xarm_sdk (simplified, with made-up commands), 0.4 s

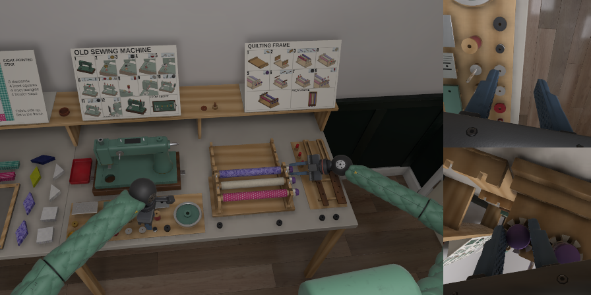R 808 -158 90, 27 86 -42, -83 -1 -56, 28. L 577 455 166, 0 0 -100, -98 17 0, 44. Base. Camera -58 310 1391, 61 -10 -78, -11 -99 4
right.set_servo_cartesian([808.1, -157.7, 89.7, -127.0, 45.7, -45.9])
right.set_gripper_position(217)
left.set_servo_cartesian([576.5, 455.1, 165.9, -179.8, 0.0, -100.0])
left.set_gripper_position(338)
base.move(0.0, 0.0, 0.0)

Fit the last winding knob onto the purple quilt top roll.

right.set_servo_cartesian([808.7, -155.0, 89.2, -127.0, 45.7, -45.9])
right.set_gripper_position(0)
left.set_servo_cartesian([576.5, 454.9, 166.1, -179.8, 0.0, -100.0])
